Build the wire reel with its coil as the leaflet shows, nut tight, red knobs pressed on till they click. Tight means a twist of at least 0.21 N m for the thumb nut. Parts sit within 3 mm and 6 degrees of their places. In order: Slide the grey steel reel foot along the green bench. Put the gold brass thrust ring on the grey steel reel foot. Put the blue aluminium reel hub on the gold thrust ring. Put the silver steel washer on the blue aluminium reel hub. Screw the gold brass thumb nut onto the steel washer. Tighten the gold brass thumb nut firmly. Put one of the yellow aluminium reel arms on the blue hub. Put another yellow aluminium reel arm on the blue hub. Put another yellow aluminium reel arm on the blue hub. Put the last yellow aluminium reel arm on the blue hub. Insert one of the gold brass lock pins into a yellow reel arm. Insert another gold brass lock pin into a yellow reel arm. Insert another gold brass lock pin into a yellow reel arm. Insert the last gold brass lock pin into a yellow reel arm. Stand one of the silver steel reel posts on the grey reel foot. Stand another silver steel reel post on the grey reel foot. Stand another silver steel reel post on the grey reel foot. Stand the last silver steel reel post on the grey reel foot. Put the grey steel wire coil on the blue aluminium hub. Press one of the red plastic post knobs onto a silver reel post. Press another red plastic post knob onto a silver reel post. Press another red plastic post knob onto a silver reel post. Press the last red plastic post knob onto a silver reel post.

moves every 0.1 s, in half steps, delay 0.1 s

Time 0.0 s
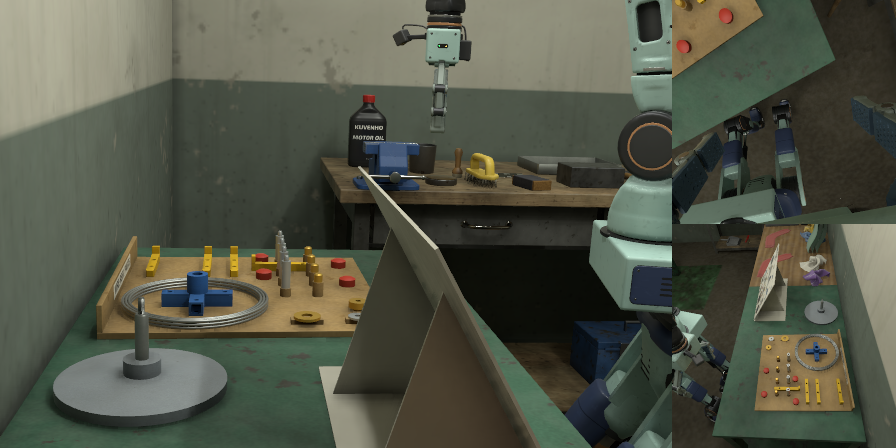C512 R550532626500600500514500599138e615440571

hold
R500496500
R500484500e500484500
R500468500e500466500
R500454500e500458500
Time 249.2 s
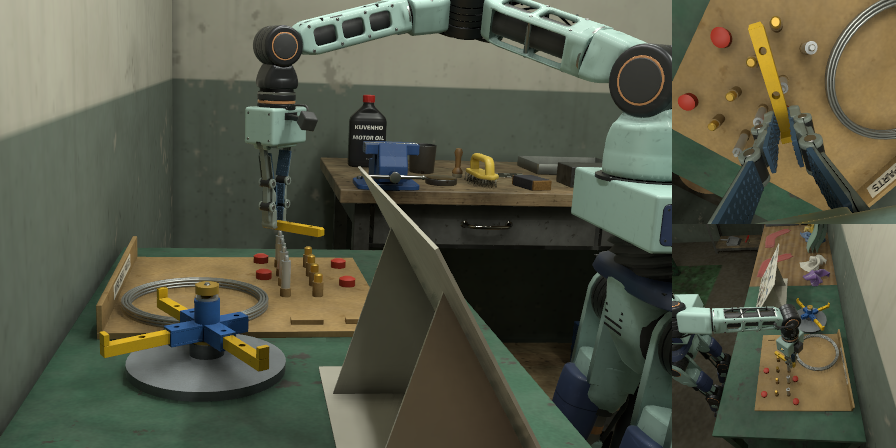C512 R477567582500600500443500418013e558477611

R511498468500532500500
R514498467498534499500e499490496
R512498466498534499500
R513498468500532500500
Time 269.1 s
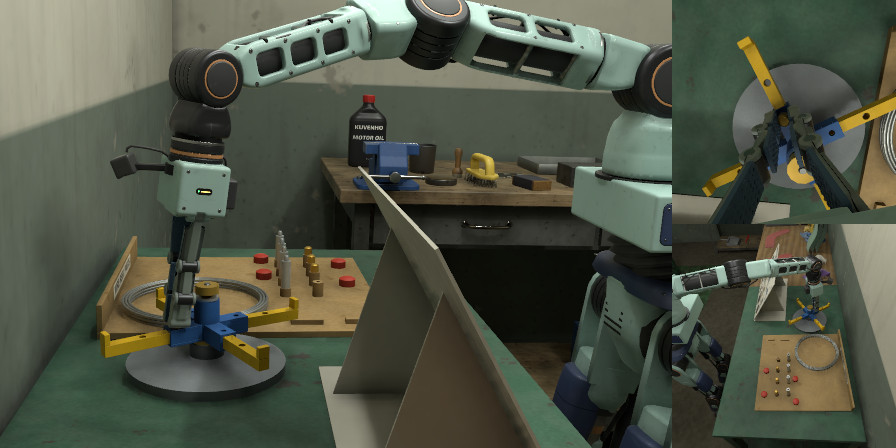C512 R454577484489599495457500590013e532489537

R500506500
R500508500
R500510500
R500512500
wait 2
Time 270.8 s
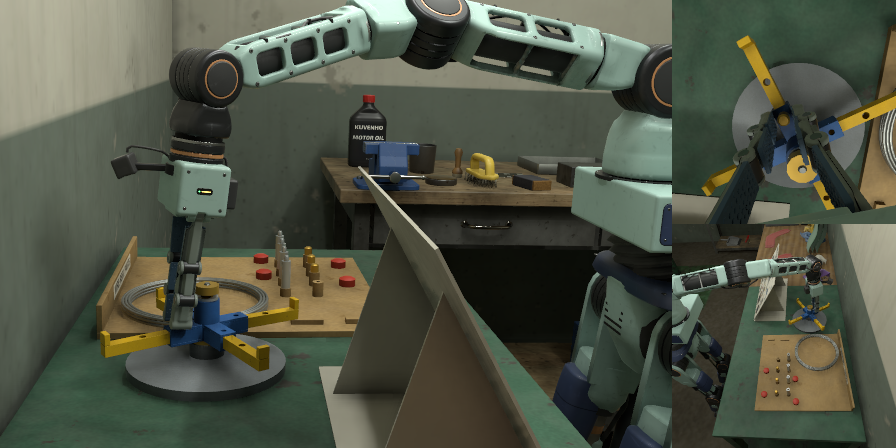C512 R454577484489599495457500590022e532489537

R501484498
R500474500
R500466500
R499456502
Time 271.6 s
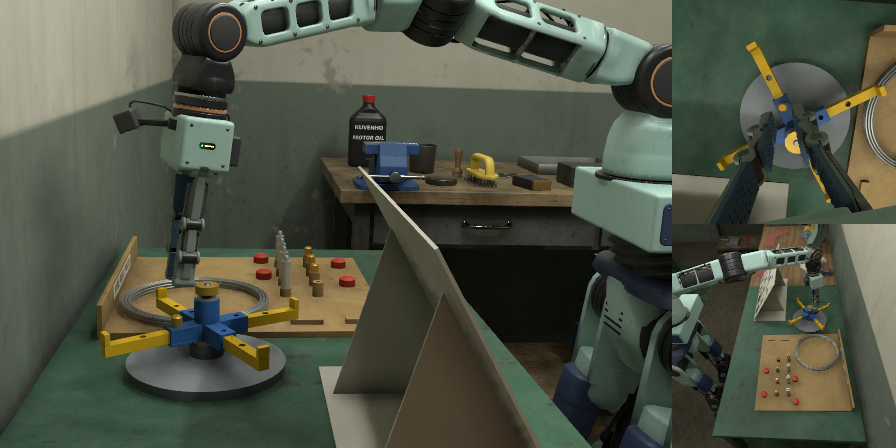C512 R455563486489599495458500591022e534481539

R524490559501516496500
R528500567501516496497
R530500565499516496500
R530498567499518496500
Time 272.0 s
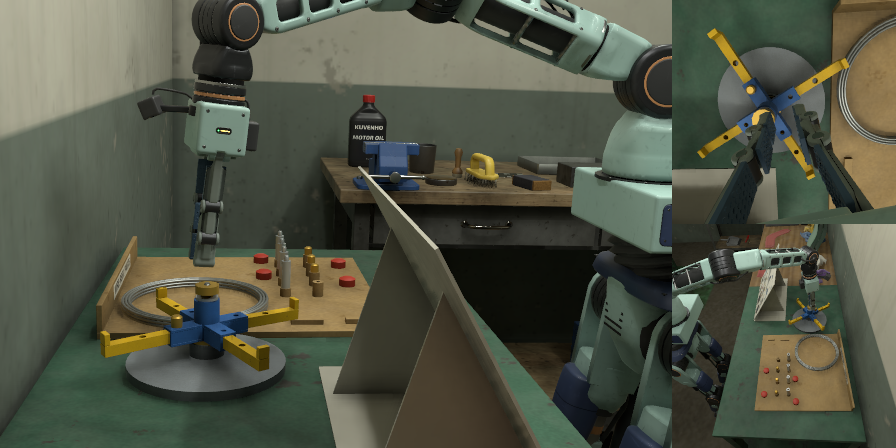C512 R460560497490599497467500595025e536472551

R529498569501518496500
R528498567501518496500e518472553
R528500565499518496500
R528500567499516496500
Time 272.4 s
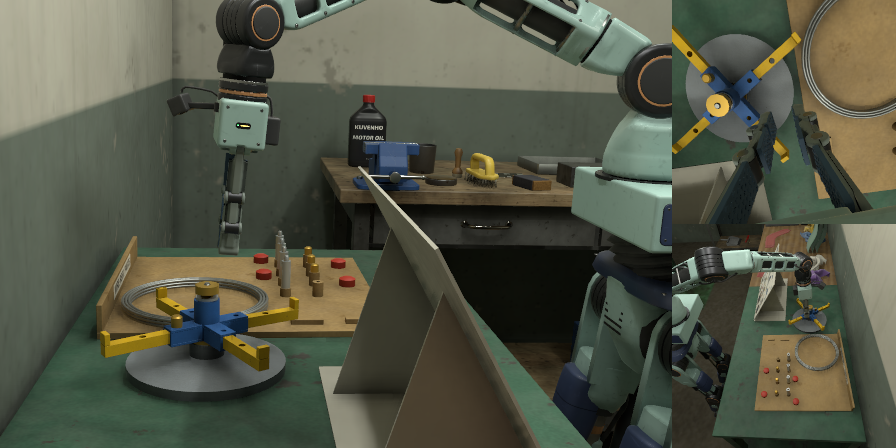C512 R467560513492600498482501598023e540464563

R528500567501516496505
R530498567501516496500
R530498567501518496500
R528500567501518496500e522482539
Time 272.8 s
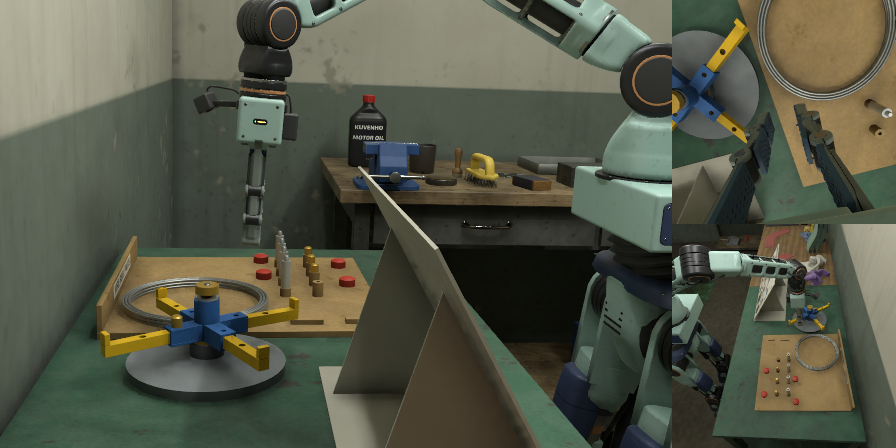C512 R473560528494600499495501600028e545458572

R527500564501516496500
R527500564499516496500
R528502567499518496500
R528506565501520496503
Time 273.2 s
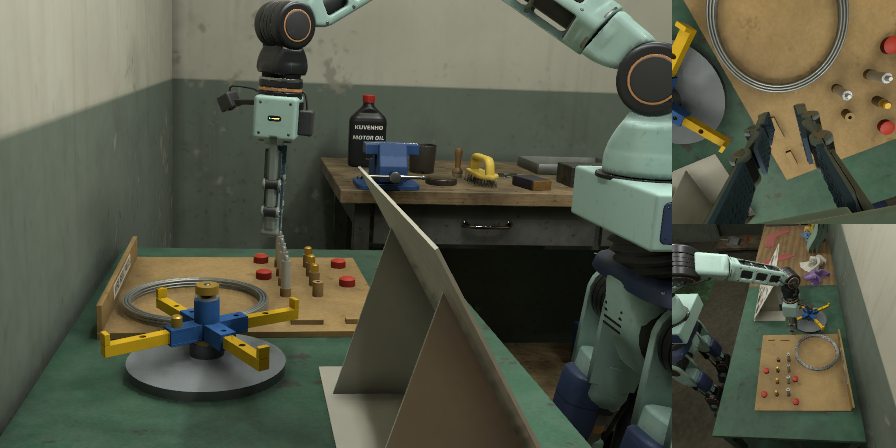C512 R479560542496600500508501600028e551453581

R528510565501522496500
R529514563499524497500e525492532
R528516565499526497495
R528518565501526498500
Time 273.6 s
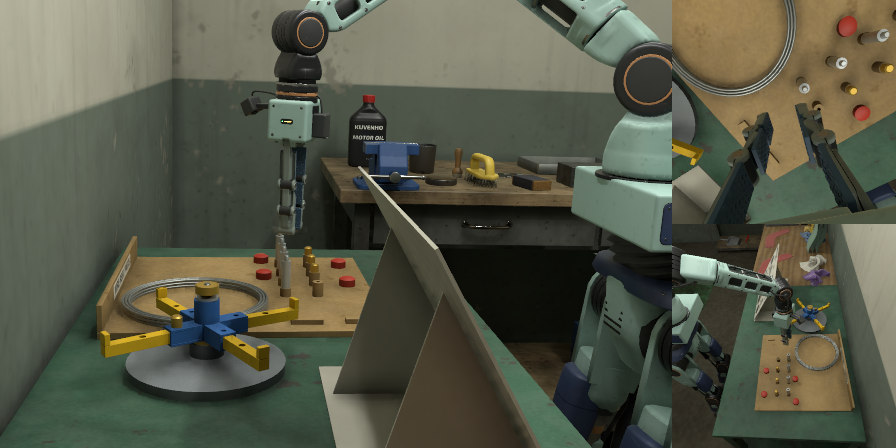C512 R486562557498600500525501597031e557450587

R527518562501524498500
R527518564499524497500
R525518562499524497500e519500530
R522524554501518498500
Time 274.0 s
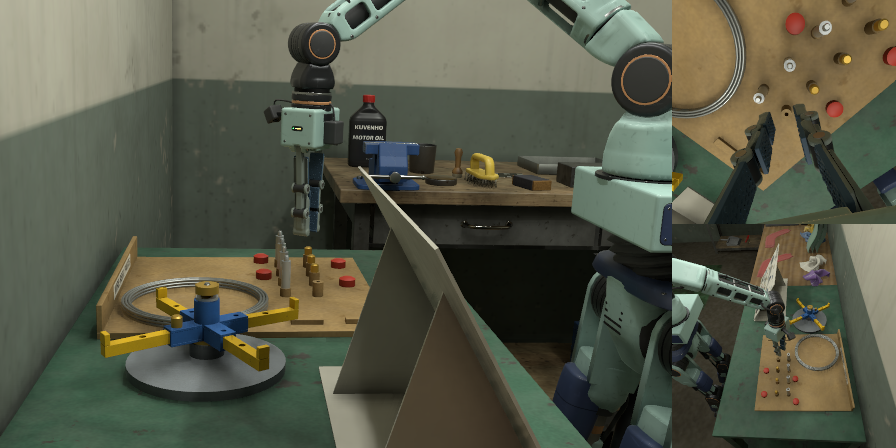C512 R491566571499600500543501590026e562449593

R515526543501512498500
R507528530
R502528520500504500500
R498524512
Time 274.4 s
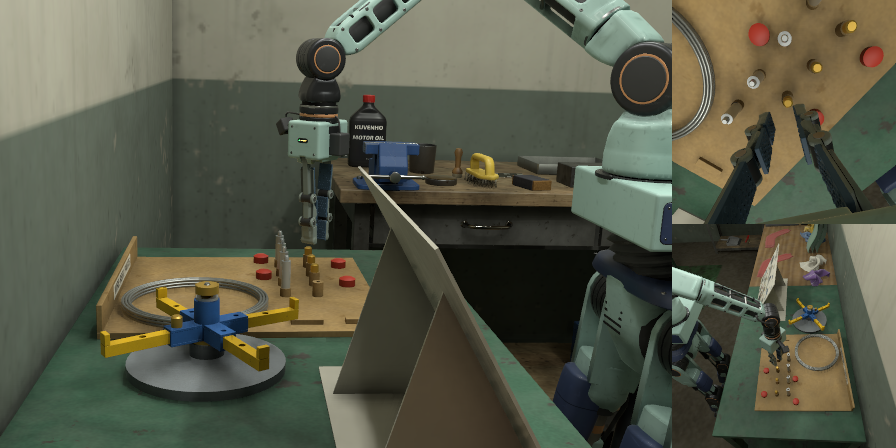C512 R494572579500600500550500587026e563450597

R499516508
R500508506
R499504502
hold
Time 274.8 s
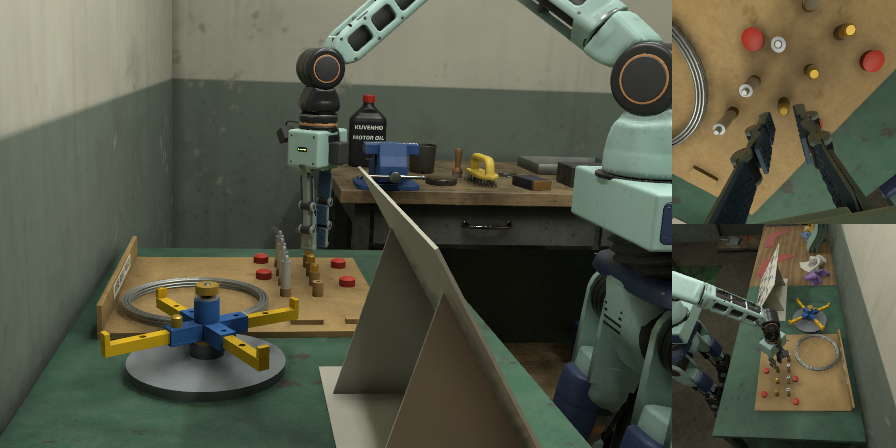C512 R494575581500600500550500586026e562452598

hold
R500504500
R500508500
R501514498
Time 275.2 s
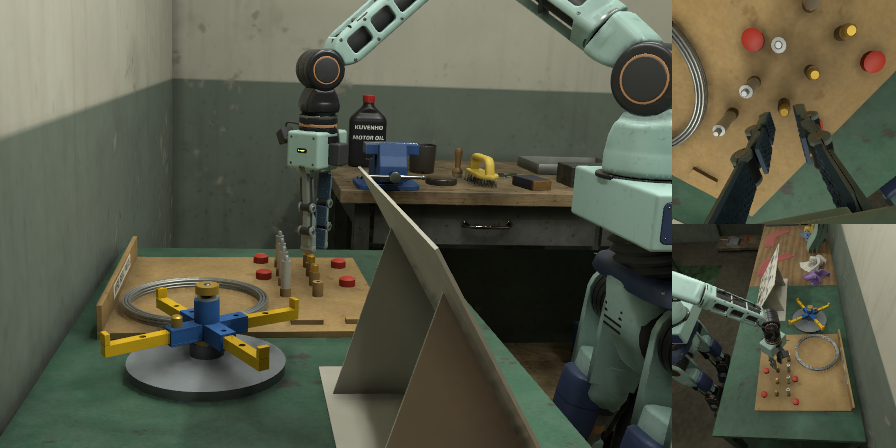C512 R494576581500600500550500586026e562453598

R503518499500500500503
R503522499
R500524500
R500524500500500500495e492516506
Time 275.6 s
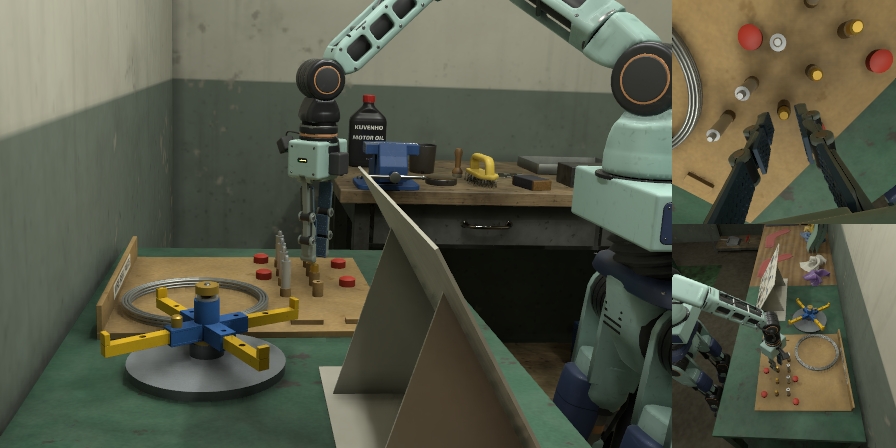C512 R494580580500600500550500586029e561454598

R503522499500500500494
R503516499
R501510498
hold
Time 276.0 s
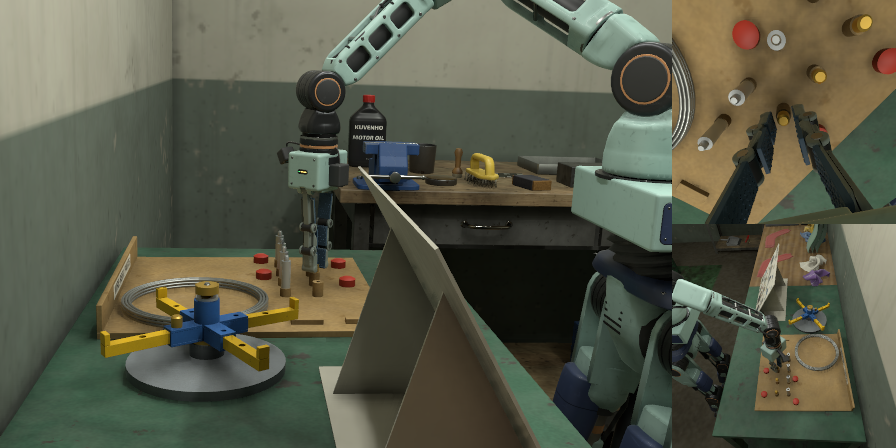C512 R495584580500600500550500586023e559457599

hold
R500500500500500500485
hold
hold
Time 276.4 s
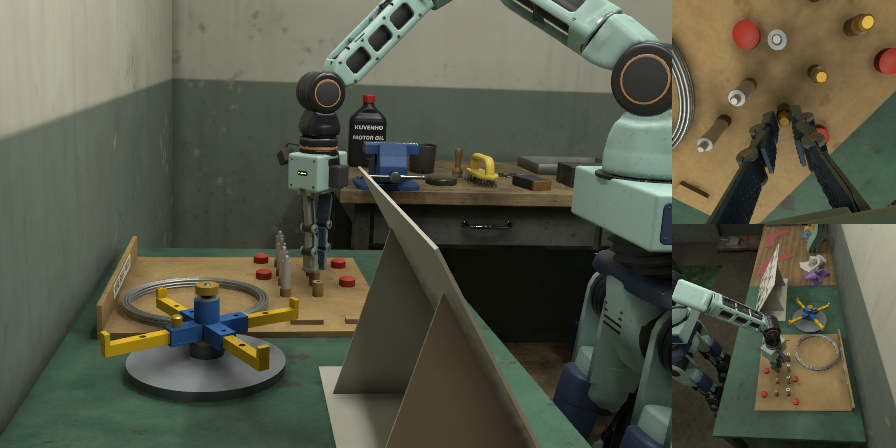C512 R495585580500600500550500586014e559457599

hold
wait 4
R500494500
R500486500
R500476500
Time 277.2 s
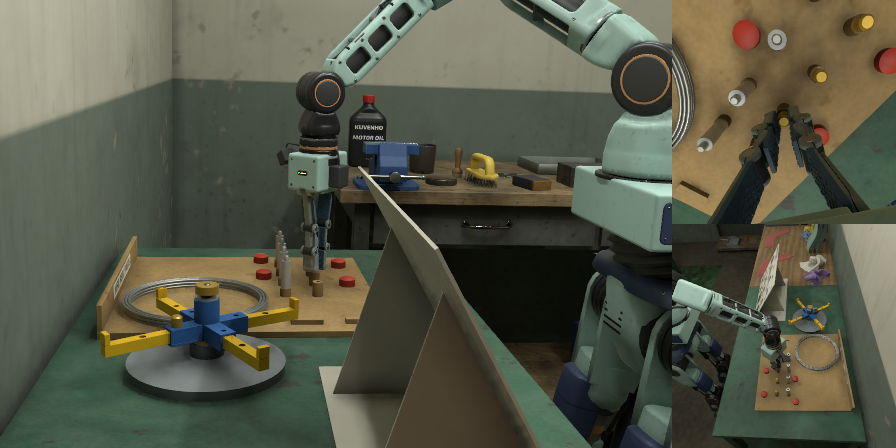C512 R495585580500600500550500586013e559457599

R500468500
R498464495
R496464488
R488466475
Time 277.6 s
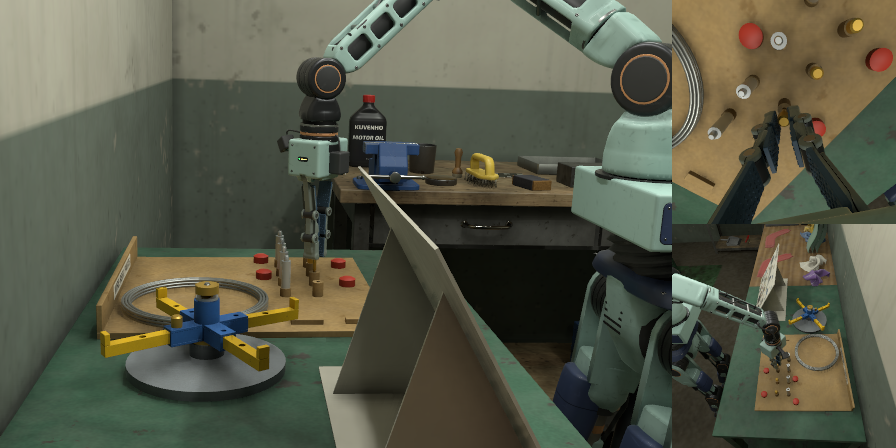C512 R494578580500600500550500586013e561454598

R482468460e493494483
R476472445
R477474439
R473472438
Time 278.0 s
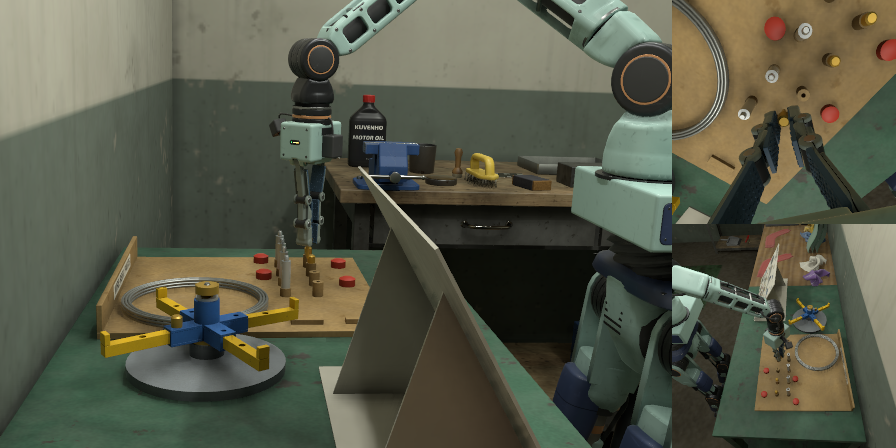C512 R491571572500600500550500586013e560451594

R473472438
R473474438
R475476437e481504470
R475476438
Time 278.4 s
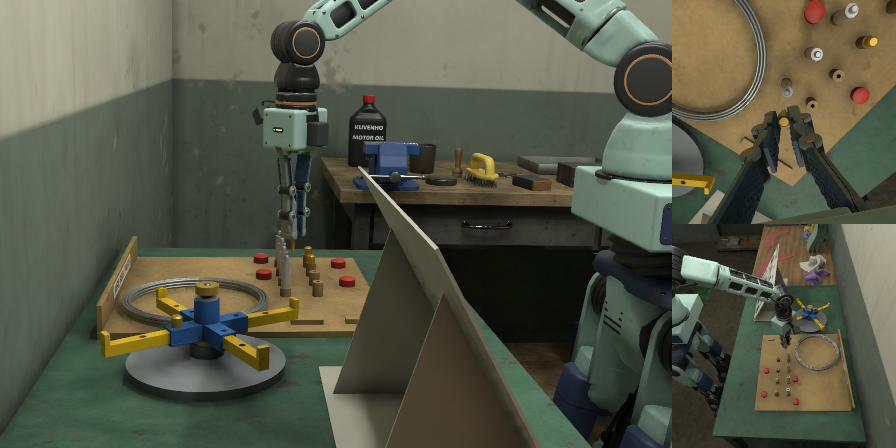C512 R485565558500600500551500586013e556451586

R475474438
R478480435499498502500
R482486430
R482490430e477514462
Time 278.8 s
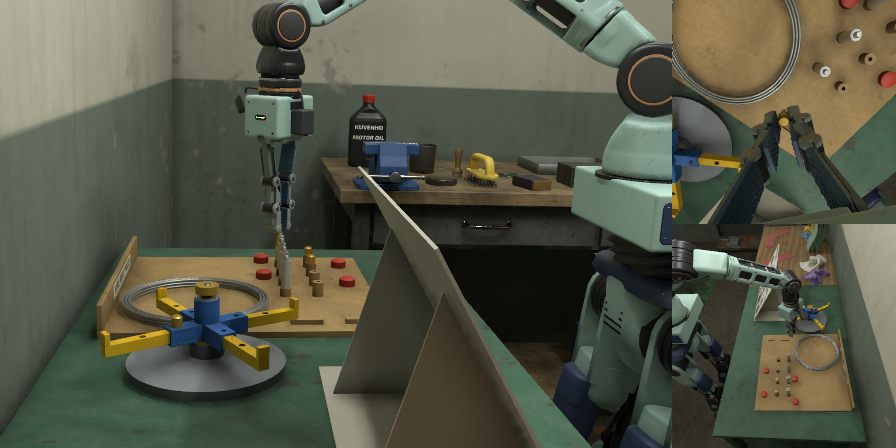C512 R480560544500600500550500587013e551452578

R482490430
R484492431
R486492430
R484492429
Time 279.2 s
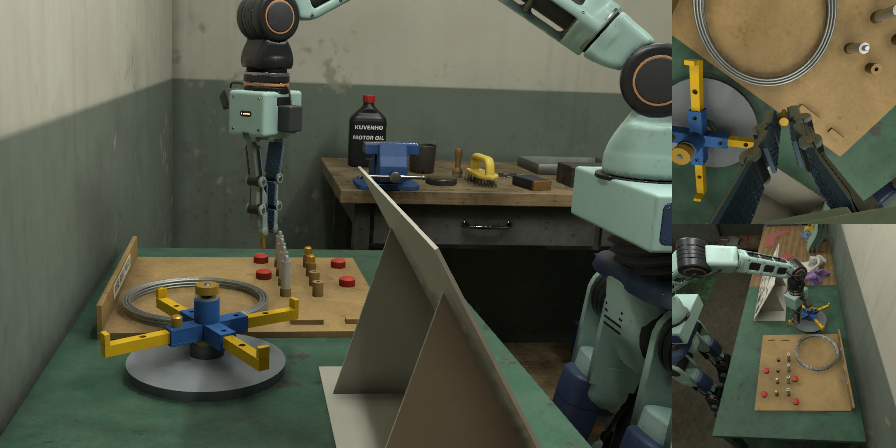C512 R476558529500600500550500587013e547455569

R484490429e479522457
R484490431
R484492429
R485494427
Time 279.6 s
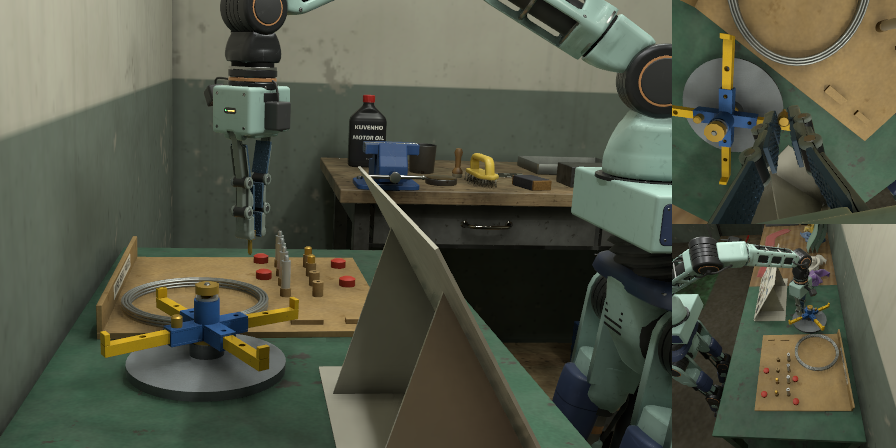C512 R473556513500600500550500587013e543459560

R489496428
R491498427
R493502428
R493504428
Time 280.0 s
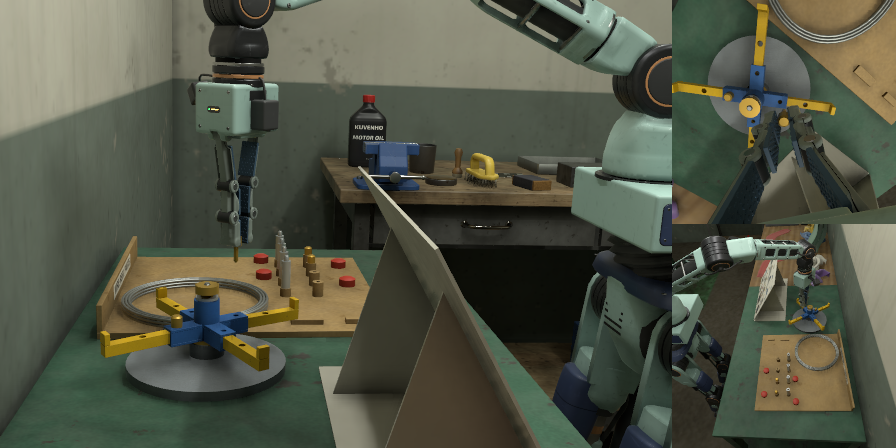C512 R470555497500600500550500587013e540464547

R496506433e490534448
R496518450
R498532470
R498542487
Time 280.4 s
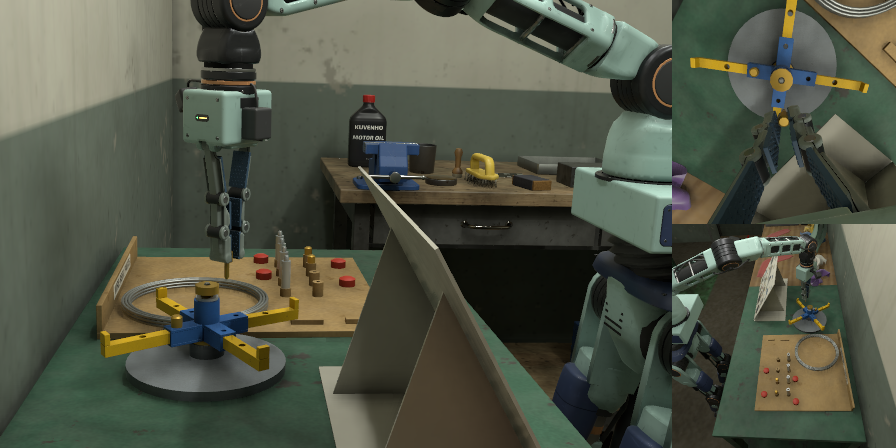C512 R469557483500600500550500587013e538471536

R499544496
R500542500
R499534502
R499526502
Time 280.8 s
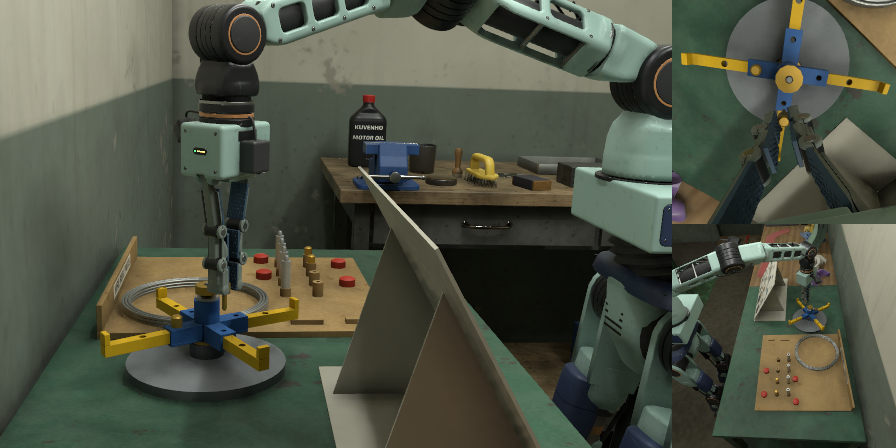C512 R469566482500600500550500587013e536476534

R502520501
hold
R500502500
hold
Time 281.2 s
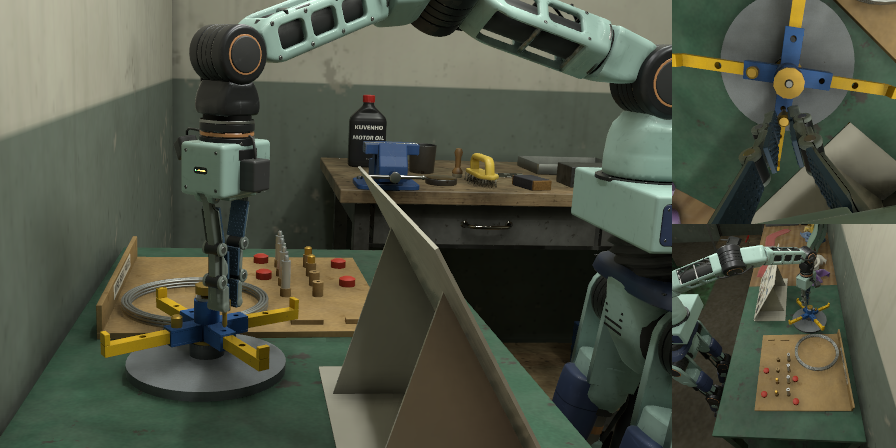C512 R469570482500600500550500587013e536477534

hold
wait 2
R500502500
R498504499
R498506499
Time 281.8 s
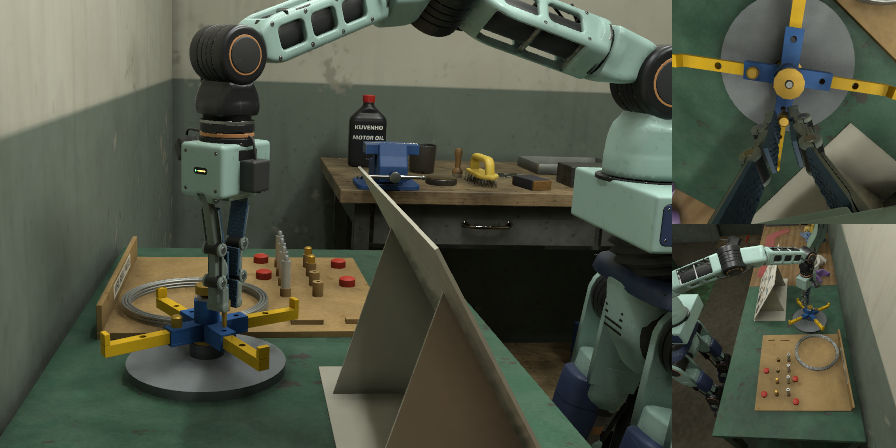C512 R469571482500600500550500587013e536477535

R500506500
R502506501
R502506501
R500506500
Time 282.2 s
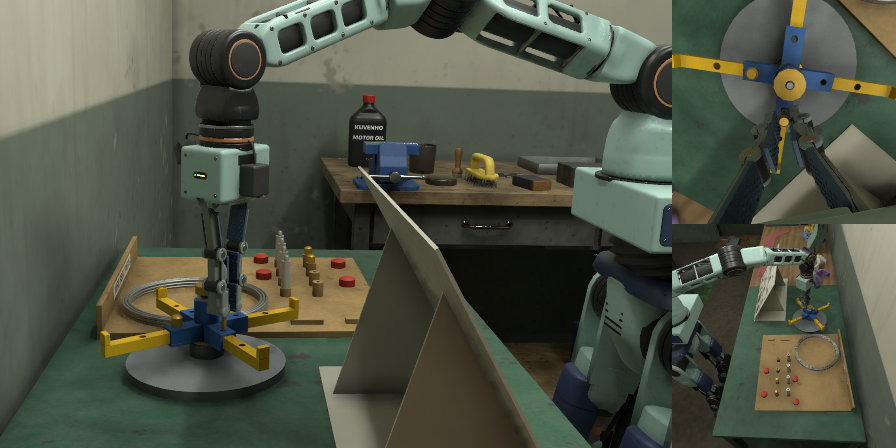C512 R469572482500600500550500587013e536478534

R500506500
R500506500
R500504500
R500506500
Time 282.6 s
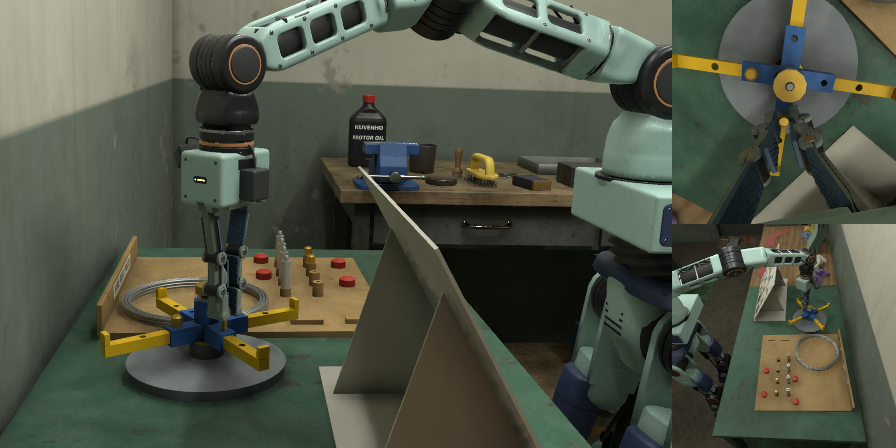C512 R469573482500600500550500587013e536479534

R500508500
R500510500
R500510500
R500508500
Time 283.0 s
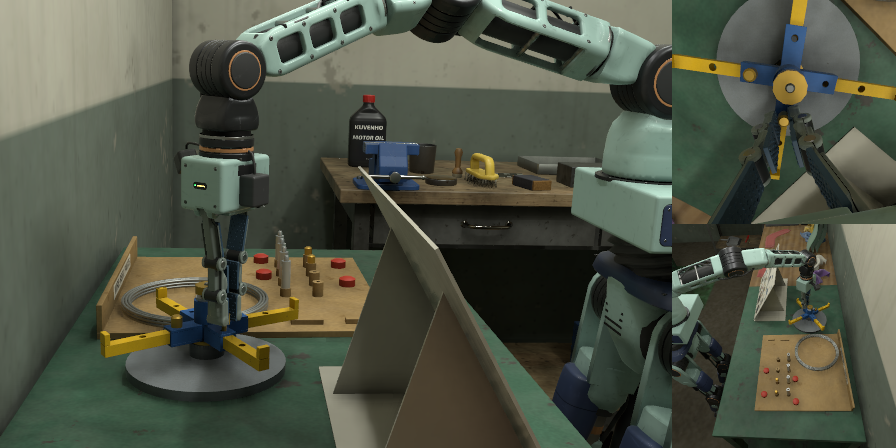C512 R469575482500600500550500587013e535479534

R500506500
R500506500
hold
R500504500
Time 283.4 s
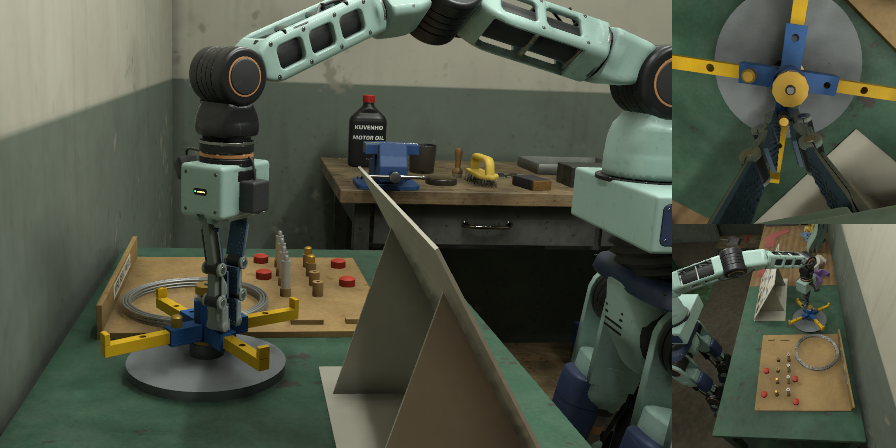C512 R469576482500600500550500587013e535480534

R500506500
R500506500
R500506500
hold
hold
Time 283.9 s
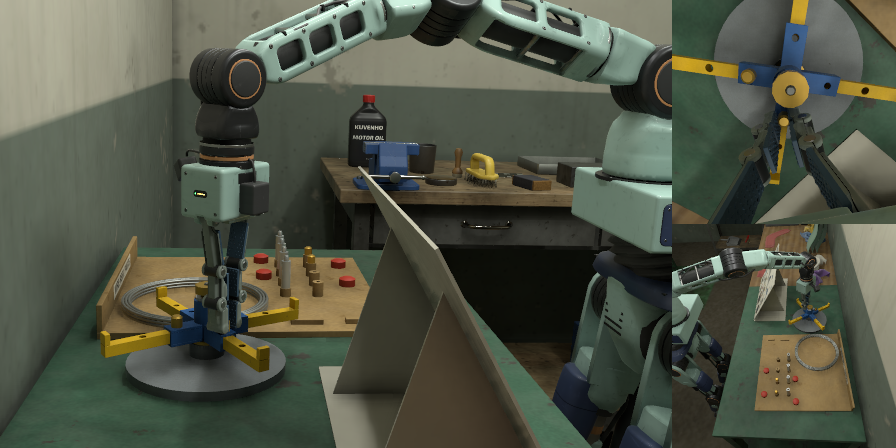C512 R469577482499600500550501587013e535481534

R500502500501500498515
R499500502501500498509
hold
R500498500
hold
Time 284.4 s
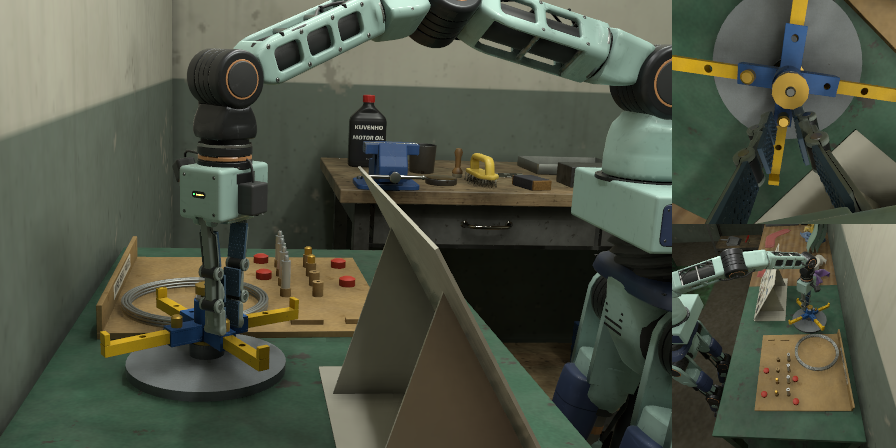C512 R469577482500600500550500587022e535481533

hold
hold
R500492500e497498508
R500484500
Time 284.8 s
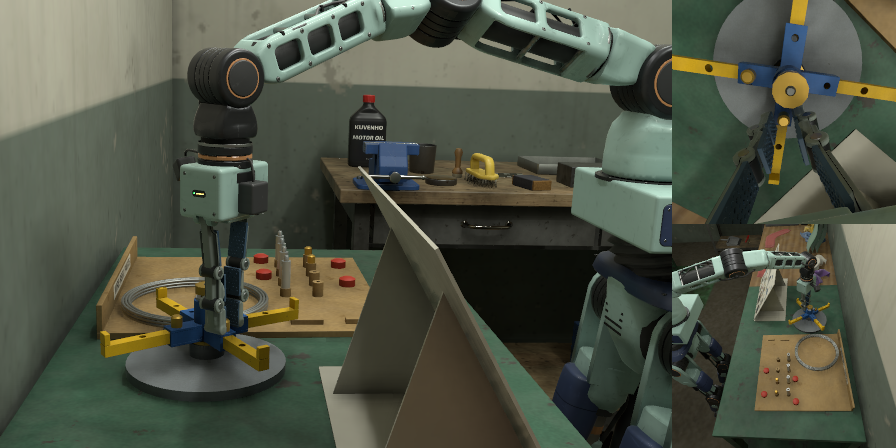C512 R469577482500600500550500587022e535481533

R499476502
R500468500
R500458500
R499452502
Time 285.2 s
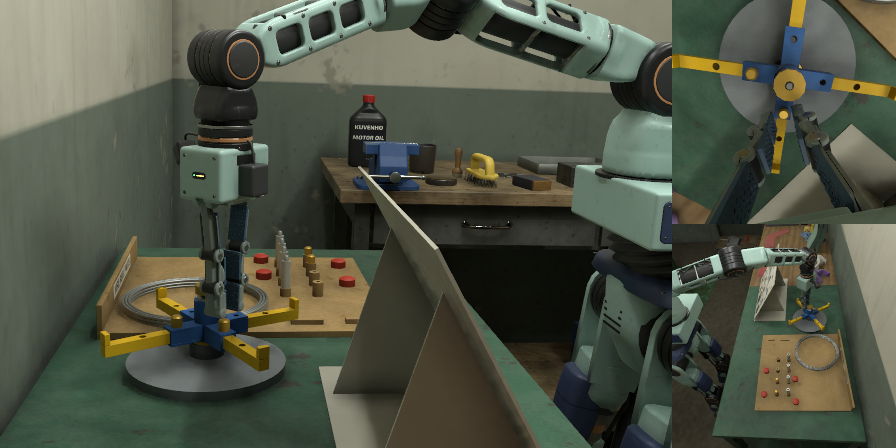C512 R469571482500600500550500587022e535479535

R502452513
R504458525500500500504
R506474544
R507488560
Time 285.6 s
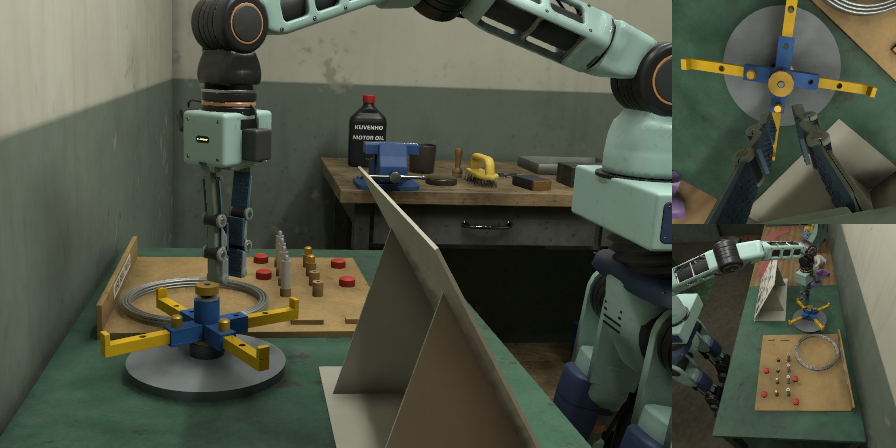C512 R469561486500600500550500587026e537472537

R508494568e508472558
R508496568
R508498570
R508498570
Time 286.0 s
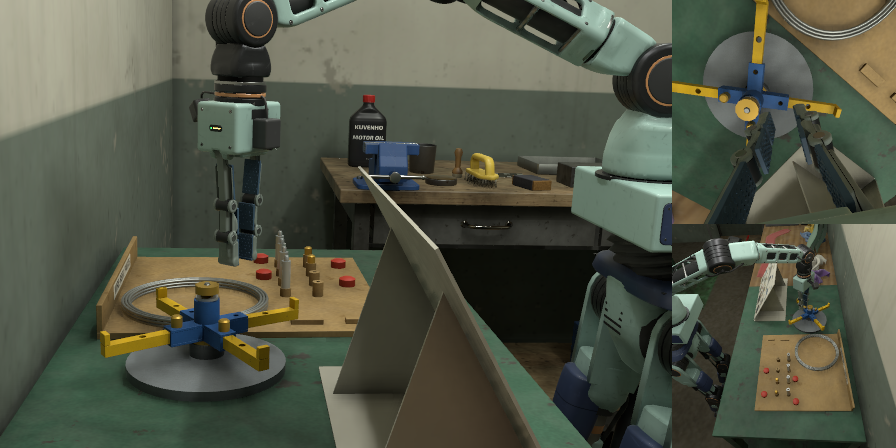C512 R471560500500600500550500587026e539465549

R510498569
R510496569e514478551
R511496567
R512500570
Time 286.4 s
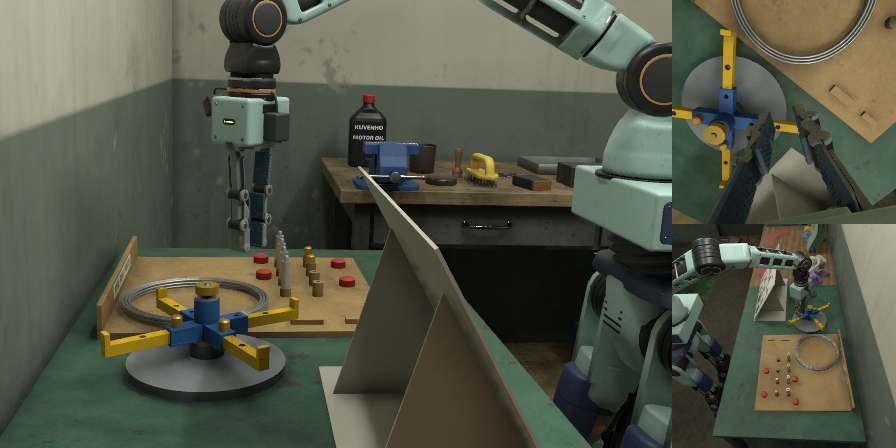C512 R473559515500600500550500587026e542460560

R515504567
R518504565
R517506567e521488543
R517506567500502500500
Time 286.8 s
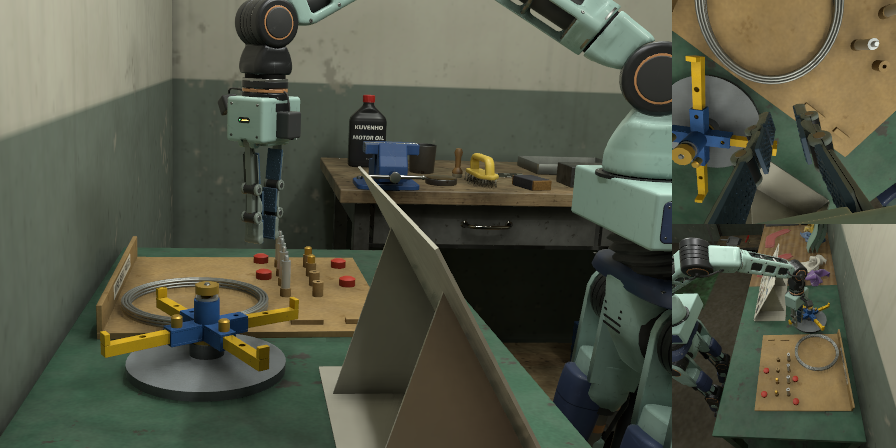C512 R476560530500600500550500587026e546455569

R519508568
R520508566
R518508565e521494539
R517508567
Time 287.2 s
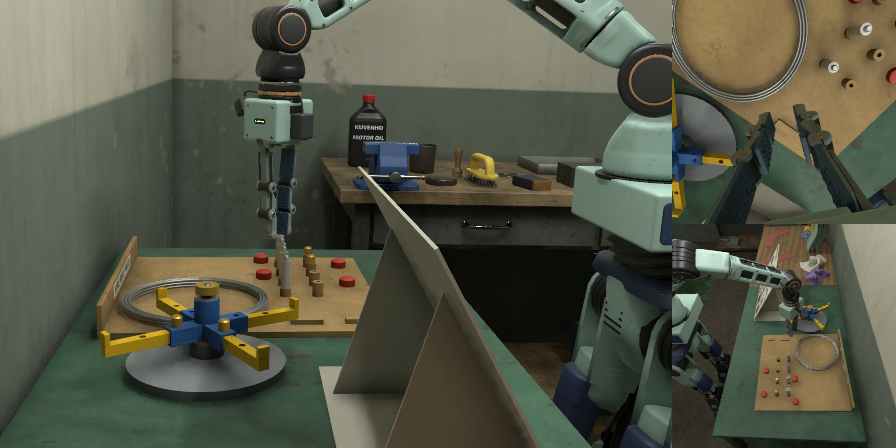C512 R480562545499600500550501586026e551452578

R517508567
R520508566
R519508568
R517510567e519500536
